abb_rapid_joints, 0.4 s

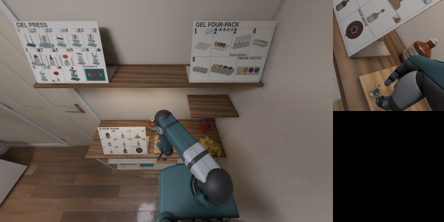R joints -31 86 108 -51 0, 396 223 874, 0 0 -100, 85 52 0, 15, tips 15 26 125, 15 69 126, 7 43 74. Torso joints 966. Base. Camera 16 171 1912, 63 -1 -78, -2 -100 0
MoveAbsJ [-31.4,86.0,108.3,-51.4,0.1], vmax, fine, tool0;
g_MoveTo 15.3;
Set_thumb [14.9,25.7,124.5];
Set_index [15.3,68.5,125.8];
Set_middle [6.6,43.5,73.9];
Set_torso [965.6];
Set_base [0.0,0.0,0.0];

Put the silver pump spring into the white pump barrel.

MoveAbsJ [-31.5,87.8,105.9,-50.7,0.2], vmax, fine, tool0;
g_MoveTo 15.4;
Set_thumb [14.8,25.3,123.7];
Set_index [15.3,68.8,125.8];
Set_middle [6.6,43.5,73.6];
